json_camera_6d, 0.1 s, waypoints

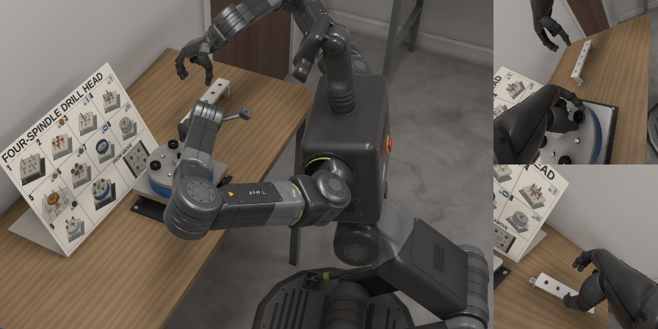R -139 -237 2018, 0 74 68, -88 -32 34, 59, tips 15 10 124, 24 84 125, 6 84 125, -10 40 66, -22 39 60. L -111 -34 1875, 0 73 69, 32 65 -69, 4, tips 0 -33 125, 30 -59 126, 7 -45 69, -10 -42 62, -22 -40 56. Camera 1391, 0 -73 -68
{"right": {"position": [-0.139, -0.237, 2.018], "rotation": [-0.469, 0.596, -0.651, -0.883, -0.318, 0.345], "gripper": 0.059, "thumb": [0.015, 0.010, 0.124], "index": [0.024, 0.084, 0.125], "middle": [0.006, 0.084, 0.125], "ring": [-0.010, 0.040, 0.066], "little": [-0.022, 0.039, 0.060]}, "left": {"position": [-0.111, -0.034, 1.875], "rotation": [0.948, -0.219, 0.233, 0.319, 0.652, -0.688], "gripper": 0.004, "thumb": [0.000, -0.033, 0.125], "index": [0.030, -0.059, 0.126], "middle": [0.007, -0.045, 0.069], "ring": [-0.010, -0.042, 0.062], "little": [-0.022, -0.040, 0.056]}}

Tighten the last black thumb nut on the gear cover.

{"right": {"position": [-0.139, -0.237, 2.019], "rotation": [-0.471, 0.597, -0.649, -0.882, -0.320, 0.346], "gripper": 0.059, "thumb": [0.015, 0.009, 0.124], "index": [0.024, 0.083, 0.125], "middle": [0.006, 0.083, 0.125], "ring": [-0.010, 0.040, 0.066], "little": [-0.022, 0.039, 0.060]}, "left": {"position": [-0.112, -0.034, 1.874], "rotation": [0.945, -0.223, 0.238, 0.326, 0.650, -0.686], "gripper": 0.014, "thumb": [0.007, -0.025, 0.125], "index": [0.025, -0.067, 0.126], "middle": [0.007, -0.045, 0.069], "ring": [-0.010, -0.042, 0.062], "little": [-0.021, -0.040, 0.056]}}
